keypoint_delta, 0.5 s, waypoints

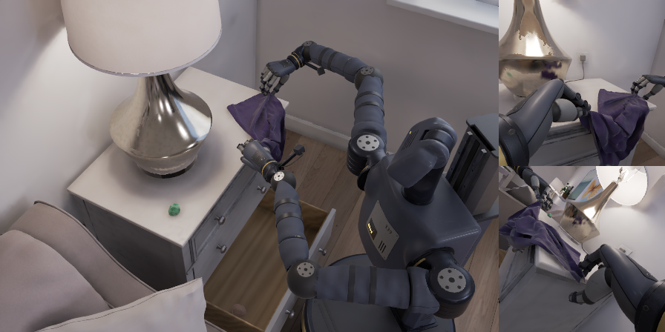R 75 1261 1473, -54 77 -33, -59 -63 -51, 39, tips 13 3 125, 21 58 126, 4 57 125, -10 40 66, -21 39 59. L 34 1210 1151, 2 61 80, 80 47 -37, 0, tips 13 -42 125, 25 -47 125, 6 -52 128, -12 -74 122, -22 -42 51. Camera 2007, 1 75 66, 100 -1 0

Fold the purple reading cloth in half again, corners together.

R495491495499499499504505504t500500500i500499500m500499500r500500500l501500500 L500500501t507461481i493516492m498522486r499501499l500501500
